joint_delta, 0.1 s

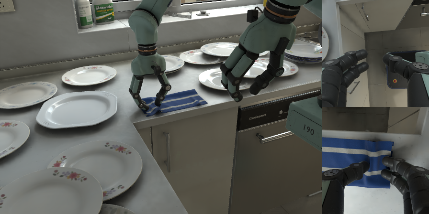R joints 25 31 -23 101 -16 42 -50, 442 -603 23, -1 0 -100, 100 -2 -1, 25, tips 0 -24 176, 15 23 177, -15 23 178. L joints -42 39 22 112 -42 40 74, 330 -248 196, 7 -31 -95, -100 1 -7, 31, tips 0 27 177, 15 -26 178, -15 -26 178. Torso joints 514. Camera 728 256 475, -31 -83 -46, -93 37 -4

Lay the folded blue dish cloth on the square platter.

R502498499507499496500493t500505500i500497500m500496500 L500500500499500501500501t500500500i500500501m500499500
